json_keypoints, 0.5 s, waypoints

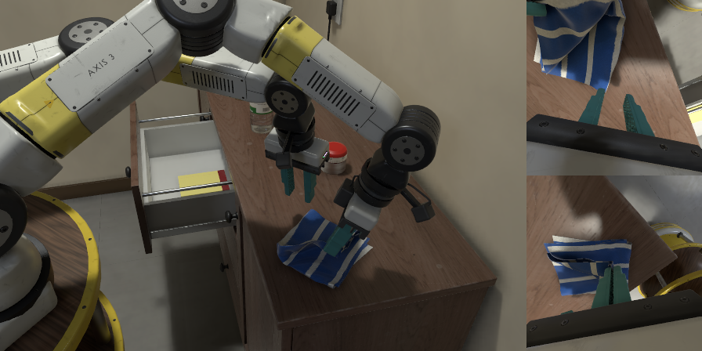R 479 -497 292, -6 34 -94, -98 -18 0, 2. L 577 -377 299, 22 2 -97, -2 100 1, 34. Camera -87 -698 884, 68 42 -60, 52 -85 0
{"right": {"points": [486.5, -538.0, 404.9, 489.8, -495.4, 292.2, 467.7, -499.4, 292.3]}, "left": {"points": [550.9, -379.3, 415.6, 576.9, -350.3, 299.0, 578.0, -403.8, 298.2]}}

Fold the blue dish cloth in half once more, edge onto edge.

{"right": {"points": [486.5, -538.4, 404.9, 488.5, -496.1, 292.2, 468.8, -499.6, 292.3]}, "left": {"points": [552.7, -394.5, 410.7, 581.9, -366.9, 294.5, 581.0, -420.5, 293.9]}}
